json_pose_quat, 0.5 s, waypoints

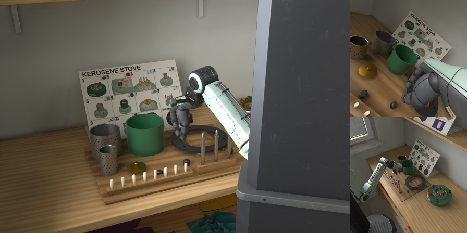R 360 367 131, 1 0 -100, 77 64 1, 7, tips 19 37 149, 21 73 150, 8 53 89, -13 48 79. Base. Camera -787 89 721, 88 23 -41, 24 -97 -2
{"arm": {"position": [0.360, 0.367, 0.131], "rotation": [0.005, 0.426, 0.905, 0.002], "gripper": 0.007, "thumb": [0.019, 0.037, 0.149], "index": [0.021, 0.073, 0.150], "middle": [0.008, 0.053, 0.089], "ring": [-0.013, 0.048, 0.079]}, "base": [0.000, 0.000, 0.000]}

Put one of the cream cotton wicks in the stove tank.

{"arm": {"position": [0.292, 0.334, 0.093], "rotation": [0.000, 0.473, 0.881, 0.000], "thumb": [0.020, 0.037, 0.148], "index": [0.020, 0.074, 0.150], "middle": [0.008, 0.052, 0.090], "ring": [-0.013, 0.048, 0.080]}}
